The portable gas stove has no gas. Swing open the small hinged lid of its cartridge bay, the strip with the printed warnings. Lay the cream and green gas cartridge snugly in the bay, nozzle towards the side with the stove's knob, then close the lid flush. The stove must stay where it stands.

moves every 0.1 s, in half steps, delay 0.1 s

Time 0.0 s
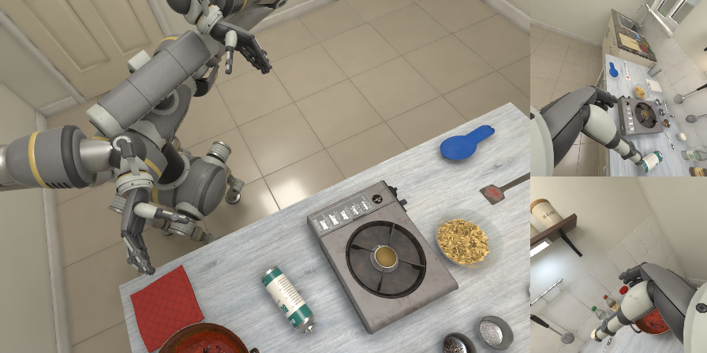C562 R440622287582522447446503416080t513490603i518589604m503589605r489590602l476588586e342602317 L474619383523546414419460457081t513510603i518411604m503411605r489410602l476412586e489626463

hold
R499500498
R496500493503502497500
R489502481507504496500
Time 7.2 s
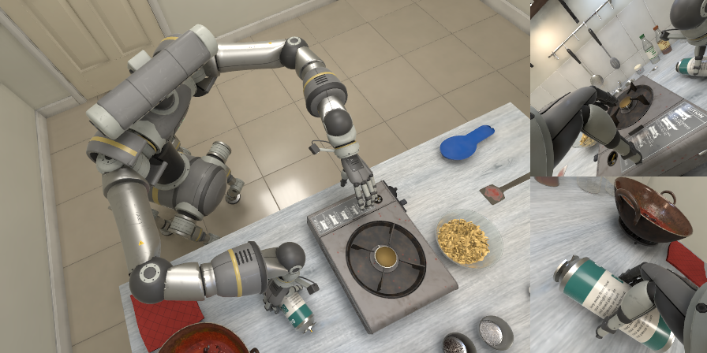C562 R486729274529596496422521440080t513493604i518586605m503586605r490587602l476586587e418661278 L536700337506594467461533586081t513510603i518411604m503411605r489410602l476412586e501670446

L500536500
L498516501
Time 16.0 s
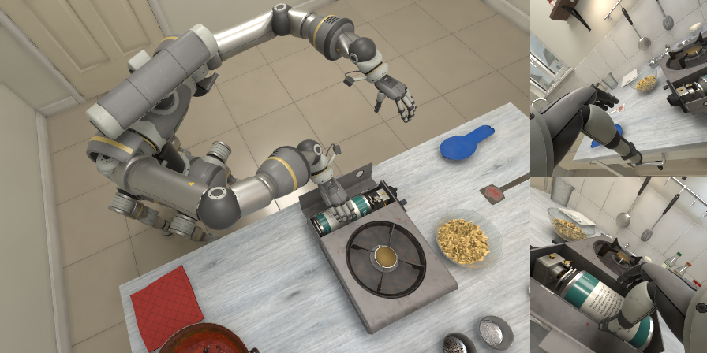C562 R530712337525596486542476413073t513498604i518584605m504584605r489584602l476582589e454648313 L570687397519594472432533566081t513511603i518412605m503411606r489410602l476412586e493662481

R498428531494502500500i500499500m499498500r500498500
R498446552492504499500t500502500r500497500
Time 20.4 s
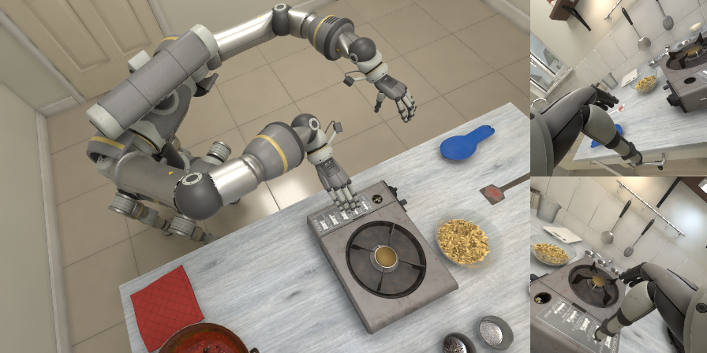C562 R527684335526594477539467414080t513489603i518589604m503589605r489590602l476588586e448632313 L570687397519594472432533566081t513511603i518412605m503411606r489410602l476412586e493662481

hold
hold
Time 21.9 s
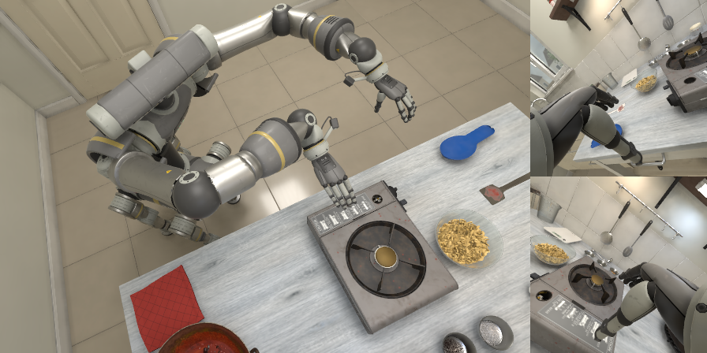C562 R526683336526594477539468414080t513490603i518589604m503589605r489590602l476588586e448632314 L570687397519594472432533566081t513511603i518412605m503411606r489410602l476412586e493662481

done
